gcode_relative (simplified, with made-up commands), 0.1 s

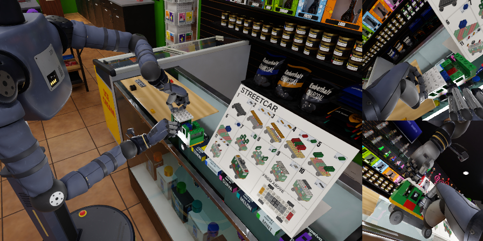R 528 51 64, 88 31 -37, 35 12 93, 0, tips 21 44 80, 17 50 125, 6 43 74, -10 40 66, -22 39 60. L 524 115 114, 0 0 -100, -89 -45 0, 0, tips 18 -37 105, 19 -54 107, 6 -43 73, -10 -40 65, -22 -39 59. Base. Camera 511 -748 674, 2 82 -58, 100 -3 0

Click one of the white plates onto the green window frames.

T2 G91 G1 X0.7 Y0.2 Z-0.2 A0.0 B0.0 C0.0 S0.2
T2 M100 (thumb) 0.0 -2.0 0.4
T2 M100 (index) 0.0 -1.1 0.5
